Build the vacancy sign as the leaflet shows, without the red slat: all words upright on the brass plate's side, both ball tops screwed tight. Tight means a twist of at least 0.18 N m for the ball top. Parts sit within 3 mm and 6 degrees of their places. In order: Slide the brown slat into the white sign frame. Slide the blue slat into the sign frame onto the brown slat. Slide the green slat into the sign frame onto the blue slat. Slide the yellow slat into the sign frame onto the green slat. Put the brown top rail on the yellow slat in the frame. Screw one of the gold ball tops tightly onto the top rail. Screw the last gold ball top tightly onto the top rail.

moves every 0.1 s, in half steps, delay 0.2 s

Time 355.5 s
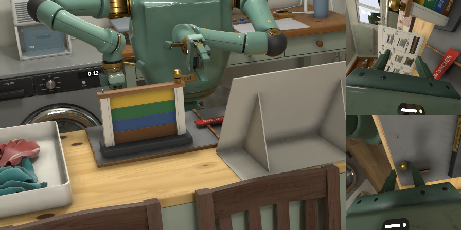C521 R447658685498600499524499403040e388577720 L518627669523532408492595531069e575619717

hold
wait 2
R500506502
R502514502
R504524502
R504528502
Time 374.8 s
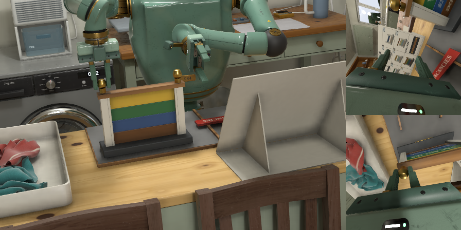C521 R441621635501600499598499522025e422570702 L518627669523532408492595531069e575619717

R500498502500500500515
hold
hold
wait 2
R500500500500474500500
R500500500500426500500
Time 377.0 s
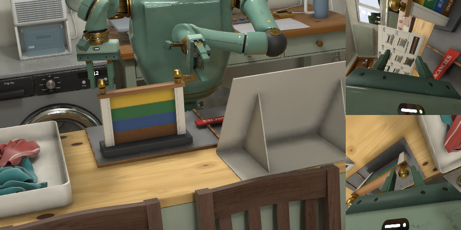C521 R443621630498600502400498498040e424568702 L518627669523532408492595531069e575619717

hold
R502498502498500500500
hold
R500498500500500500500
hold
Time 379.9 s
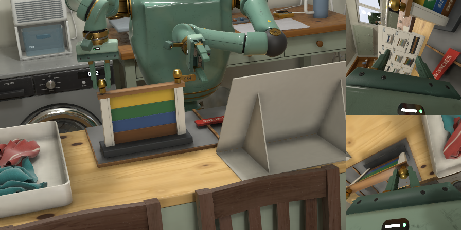C521 R443621630499600502400499503025e424569702 L518627669523532408492595531069e575619717

R500498502500580500500
R500498502500578500500
R500498502500578500500
R500498502500580500500
R500498502500580500500
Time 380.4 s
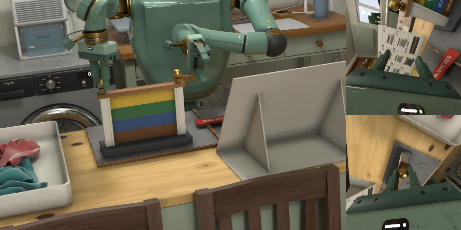C521 R441621630501600502428499570025e423569703 L518627669523532408492595531069e575619717

R500498502500580500500
R500498502500578500500
R500498502500578500500
R500498502500580500500
R500498502500580500500
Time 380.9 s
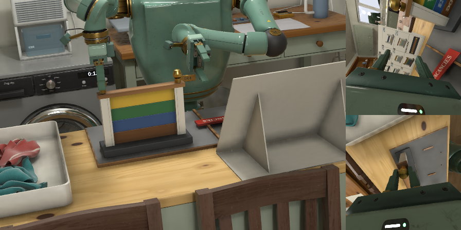C521 R440621632502600501495499600025e423569703 L518627669523532408492595531069e575619717

R500498502500580500500
R500498502500578500500
R500498502500578500500
R500498502500580500500
R500498502500580500500
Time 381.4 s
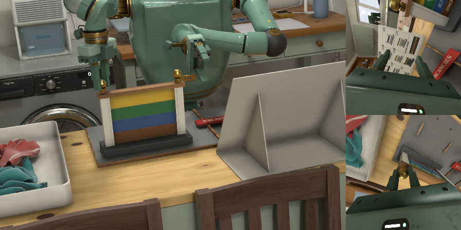C521 R440621634502600500564499577025e422570702 L518627669523532408492595531069e575619717

R500498502500574500500
R500498502500546500500
hold
R500498502500502500500
hold
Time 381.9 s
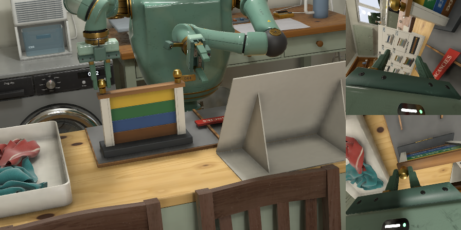C521 R441621635501600499597499522025e422570702 L518627669523532408492595531069e575619717

R500498502500500500514
hold
hold
hold
hold
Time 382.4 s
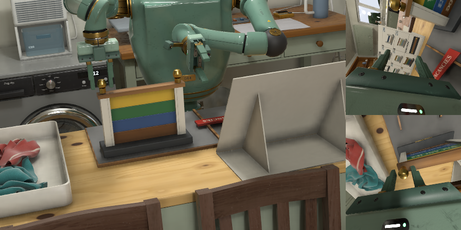C521 R441621635501600499598499522039e422570702 L518627669523532408492595531069e575619717

R500500500500472500500
R500500500500426500500
R500498502500392500500
R502498502500382500500
R500498500500380500500
R500498500500380500500
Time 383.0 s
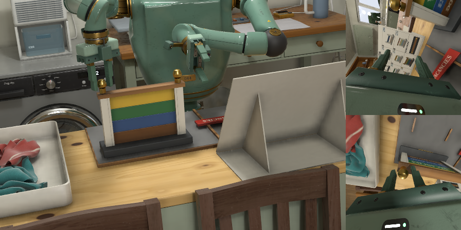C521 R440621634502600500569499572039e422570702 L518627669523532408492595531069e575619717

R500498500500382500500
R502498500500382500500
R502498502498380500500
R500500502498380500500
R498500502500380500500
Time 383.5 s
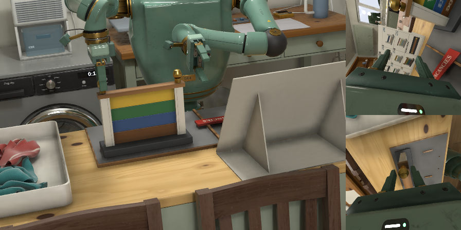C521 R441621631501600502465499594039e423569702 L518627669523532408492595531069e575619717

R498498500500380500500
R500498500500382500500
R500498500500382500500
R500498500500408500500
R500498502500454500500
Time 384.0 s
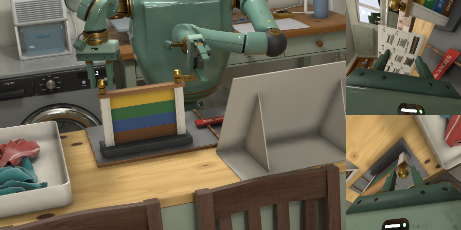C521 R443621630499600502400499509039e423569703 L518627669523532408492595531069e575619717

hold
hold
hold
R500500500
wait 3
R500498502500500500496
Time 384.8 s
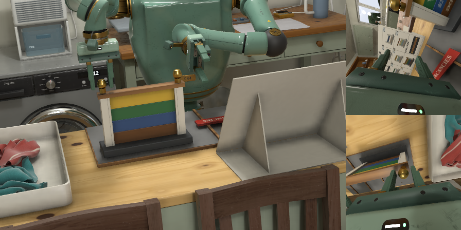C521 R444621630499600502402499478039e424569702 L518627669523532408492595531069e575619717

hold
R500498502500500500496
hold
R500498500500500500496
hold
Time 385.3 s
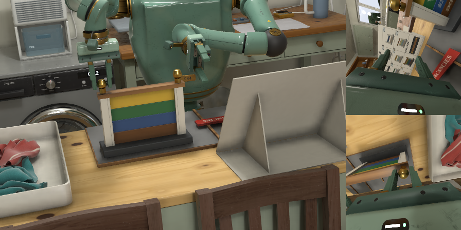C521 R444621631499600502402499478031e424569702 L518627669523532408492595531069e575619717

R500500502500500500496
hold
R500500502500500500496
hold
R500500502500500500496
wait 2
R500498500
hold
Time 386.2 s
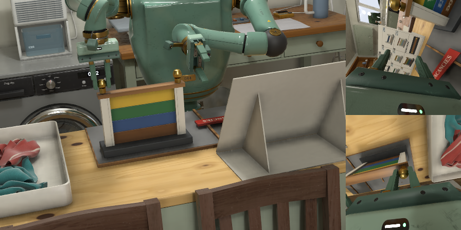C521 R444621630499600502402499478025e424569702 L518627669523532408492595531069e575619717

hold
R500498500498506500500
R500498500498534500500
R500498502500564500500
R500498502500576500500
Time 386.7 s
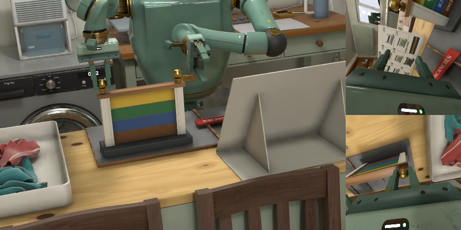C521 R444621630499600501401499483025e424569702 L518627669523532408492595531069e575619717

R500498502500578500500
R500498502500578500500
R500498502500580500500
R500498502500580500500
R500498502500580500500
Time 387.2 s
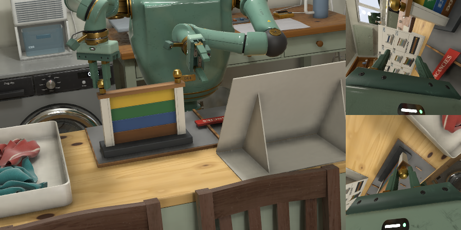C521 R442621630500600502415499552025e423569703 L518627669523532408492595531069e575619717

R500498502500578500500
R500498502500578500500
R500498502500580500500
R500498502500580500500
R500498502500580500500
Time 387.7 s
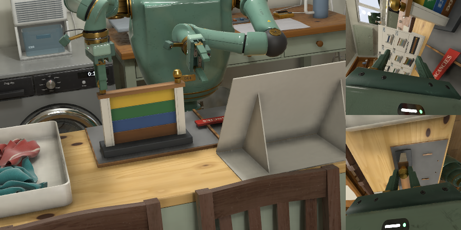C521 R440621631501600501473499596025e423569703 L518627669523532408492595531069e575619717

R500498502500580500500
R500498502500578500500
R500498502500578500500
R500498502500580500500
R500498502500580500500
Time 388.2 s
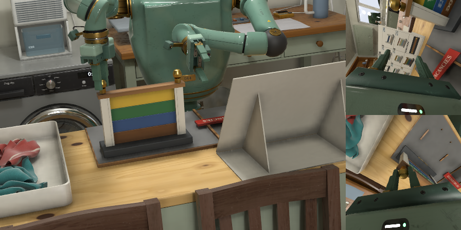C521 R440621633502600500545499589025e422570702 L518627669523532408492595531069e575619717

R500498502500578500500
R500498502500578500500
R500498502500574500500
R500498502500546500500
R500498500500516500500
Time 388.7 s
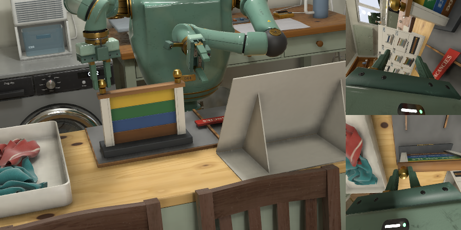C521 R441621635501600499594499535025e422570702 L518627669523532408492595531069e575619717

hold
hold
R500498500500500500514
hold
R500500502
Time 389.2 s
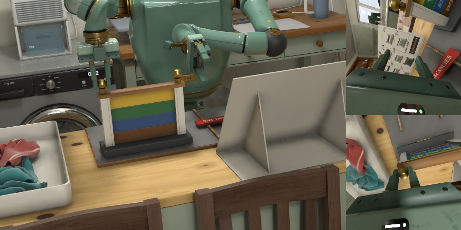C521 R441621635501600499598499522026e423571702 L518627669523532408492595531069e575619717

hold
hold
hold
R500498500500474500500
R500498500500426500500
R502498502500392500500
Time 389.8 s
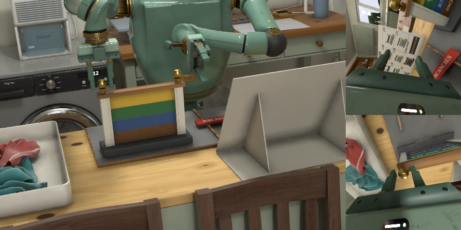C521 R441621635501600499598499522039e423571702 L518627669523532408492595531069e575619717

R502498502500382500500
R500498502500380500500
R500498502500380500500
R500498500500382500500
R500500500500382500500
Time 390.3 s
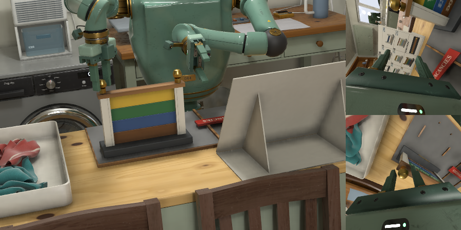C521 R440621633502600500541499591039e423570702 L518627669523532408492595531069e575619717

R500500500500380500500
R500498500500380500500
R500498500500380500500
R500498502500382500500
R500498502500382500500
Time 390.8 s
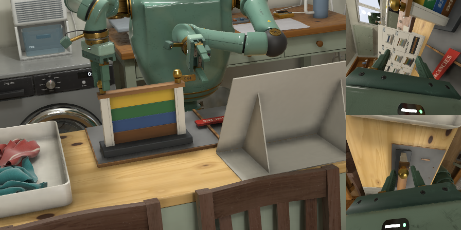C521 R441621631500600502436499577039e423569702 L518627669523532408492595531069e575619717

R500498502500380500500
R500500500500406498500
R500500500500456498500
R500498502498490500500
R500498502
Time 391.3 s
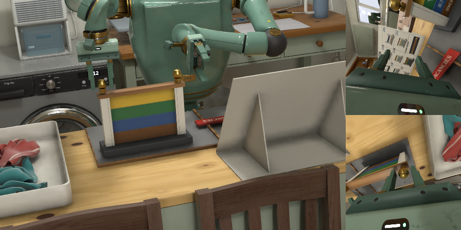C521 R444621630499600502401499489039e423569702 L518627669523532408492595531069e575619717

R500498500500500500500
hold
hold
hold
hold
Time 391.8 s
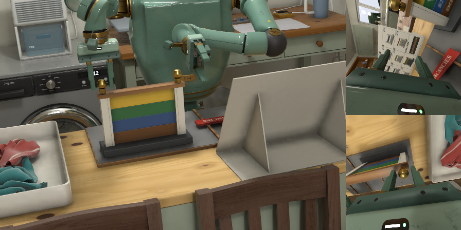C521 R444621630499600501403499478039e423569703 L518627669523532408492595531069e575619717

R498498502500500500496
hold
R500498502500500500496
hold
R500500502500500500496
R500500500
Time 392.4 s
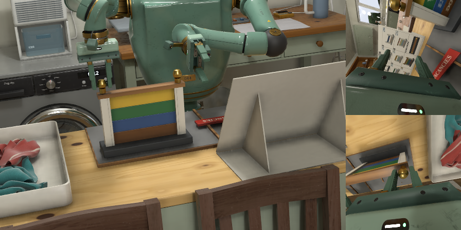C521 R444621630499600501402499478032e423569703 L518627669523532408492595531069e575619717

R500498500500500500496
hold
R500498502500500500496
hold
R500498502500500500496
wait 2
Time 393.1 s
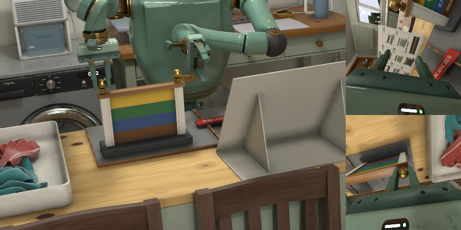C521 R444621630499600501402499478025e423569703 L518627669523532408492595531069e575619717

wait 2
R500498502500518500500
R500498502500550500500
R500498502500572500500
R500498502500578500500
R500498502500580500500
R500498502500580500500
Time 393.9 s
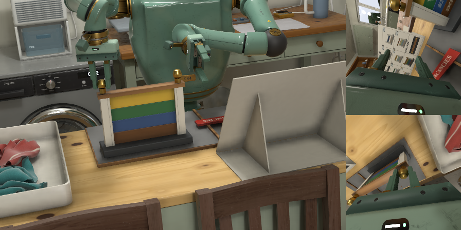C521 R443621630500600502401499517025e423569703 L518627669523532408492595531069e575619717

R500498502500580500500
R500498502500580500500
R500498502500578500500
R500498502500578500500
R500498502500580500500
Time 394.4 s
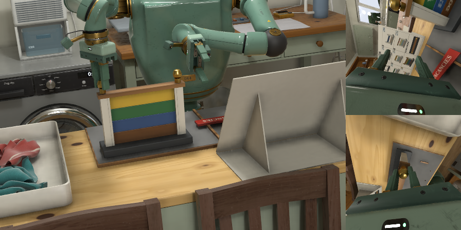C521 R441621631501600501440499580025e423569703 L518627669523532408492595531069e575619717

R500498502500580500500
R500498502500578500500
R500498502500578500500
R500498502500580500500
R500498502500580500500
